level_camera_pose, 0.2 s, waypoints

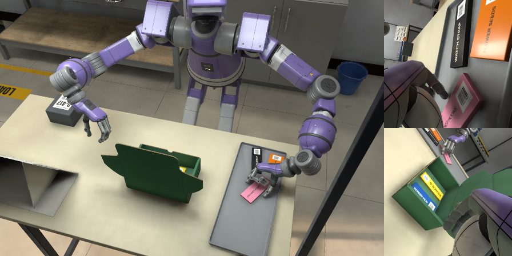R -357 926 813, -11 94 -34, 95 0 -30, 43, tips 15 18 124, 21 75 125, 4 76 125, -12 76 122. L 220 1099 698, -44 81 -38, 68 2 -74, 43, tips 13 -7 124, 15 -87 126, 7 -43 75, -10 -40 66. Base. Camera 1916, -1 74 67, 100 2 0
R411731453489594466595500470043t500500500i500500500m500500500r500500500 L555775425456581462568502426043t500500500i500500500m500500500r500500500 B500500500

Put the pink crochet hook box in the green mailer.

R411732453489594466595500470043t500501500m500500501 L555775425456581462568502426039t502496500i500502500m500500499r500499500
